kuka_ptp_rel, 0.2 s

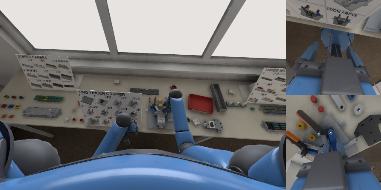R joints -4 5 92 0 -97 36, 466 -186 58, 0 0 -100, -53 -85 0, 22. L joints -30 -19 124 0 -106 28, 283 98 112, 0 0 -100, -4 -100 0, 94. Torso joints 776. Base. Camera 98 1 886, 51 1 -86, 2 -100 0

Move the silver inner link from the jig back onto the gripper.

R: PTP_REL {A1 0.02, A2 0.03, A3 0.70, A4 0.01, A5 -0.74, A6 -0.02}
